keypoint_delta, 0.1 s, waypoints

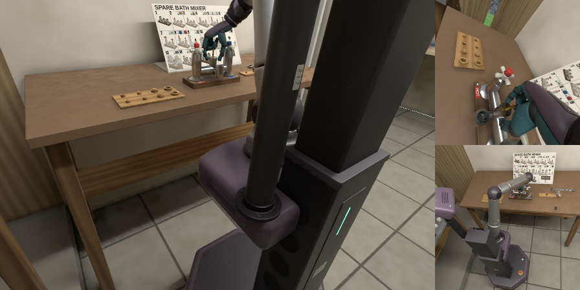R -6 210 985, 0 100 0, -100 0 10, 20, tips 13 23 124, 17 72 125, 7 45 69, -9 41 63, -22 40 57. Base. Camera 1151, 3 53 85, 100 -5 0

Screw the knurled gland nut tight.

R500500500492500501508500499t484507500i516493500m500500499r500500500l500500499 B500501500
